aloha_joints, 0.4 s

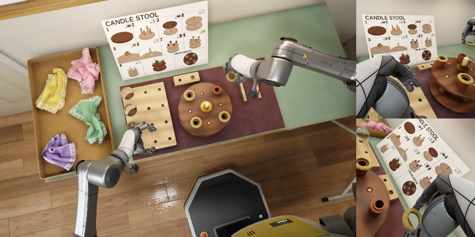R joints 78 53 -67 92 -108 60 -149, 676 -89 196, 1 -1 -100, 88 47 1, 24, tips 14 22 134, 17 76 136, 7 48 70, -11 45 62. L joints 14 68 -7 107 -82 58 -160, 529 283 192, -13 -60 -79, -98 20 0, 55, tips 13 -15 134, 26 -86 135, 7 -86 136, -11 -43 71. Torso joints 686. Base. Camera 423 217 1087, 17 -6 -98, -30 -95 0
[0.248, 1.190, -0.117, 1.863, -1.440, 1.015, -2.801, 0.53, 0.013, -0.015, 0.134, 0.026, -0.086, 0.135, 0.007, -0.086, 0.136, -0.011, -0.043, 0.071, 1.367, 0.924, -1.165, 1.604, -1.881, 1.039, -2.604, 0.23, 0.014, 0.022, 0.134, 0.017, 0.076, 0.136, 0.007, 0.048, 0.070, -0.011, 0.045, 0.062, 0.686, 0.000, 0.000, 0.000]

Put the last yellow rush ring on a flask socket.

[0.248, 1.191, -0.117, 1.863, -1.440, 1.015, -2.800, 0.53, 0.012, -0.015, 0.134, 0.026, -0.086, 0.135, 0.007, -0.086, 0.136, -0.011, -0.044, 0.071, 1.409, 0.831, -1.184, 1.641, -1.957, 1.090, -2.460, 0.09, 0.014, 0.030, 0.133, 0.017, 0.070, 0.135, 0.007, 0.048, 0.070, -0.011, 0.045, 0.062, 0.686, 0.000, 0.000, 0.000]
